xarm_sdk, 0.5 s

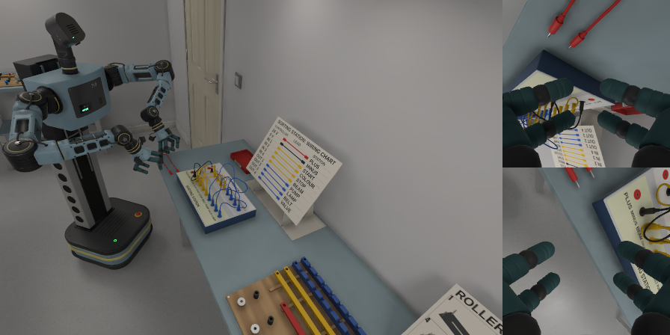R 517 -135 130, 32 36 -88, 88 22 41, 57, tips 19 -37 119, 19 36 119, -19 37 119, -19 -36 119. L 513 50 106, 58 -7 -81, 2 100 -8, 22, tips 19 19 109, 19 -19 109, -19 -19 109, -19 19 109. Base. Camera 1131 -974 862, -16 80 -58, 96 26 9
right.set_servo_cartesian([517.3, -134.7, 130.0, 154.8, -14.6, 110.8])
right.set_gripper_position(433)
right.move_thumb(18.6, -36.7, 119.1)
right.move_index(18.6, 36.4, 118.9)
right.move_middle(-18.6, 36.6, 119.1)
right.move_ring(-18.6, -36.2, 119.0)
left.set_servo_cartesian([513.0, 50.3, 106.3, -174.5, 35.2, -178.0])
left.set_gripper_position(166)
left.move_thumb(18.6, 19.2, 109.3)
left.move_index(18.6, -18.8, 109.1)
left.move_middle(-18.6, -18.7, 109.1)
left.move_ring(-18.6, 19.1, 109.3)
base.move(0.0, 0.0, 0.0)

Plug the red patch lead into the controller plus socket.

right.set_servo_cartesian([510.9, -126.1, 119.1, 170.5, -1.7, 129.2])
right.move_thumb(18.6, -37.1, 118.8)
right.move_index(18.6, 36.2, 118.6)
right.move_middle(-18.6, 37.0, 118.8)
right.move_ring(-18.6, -36.4, 119.0)
left.set_servo_cartesian([510.4, 50.0, 85.1, -183.1, 4.6, -215.2])
left.move_thumb(18.5, 19.4, 109.5)
left.move_index(18.6, -18.8, 109.3)
left.move_middle(-18.6, -18.7, 109.3)
left.move_ring(-18.6, 19.2, 109.4)
base.move(0.1, 0.1, 0.0)
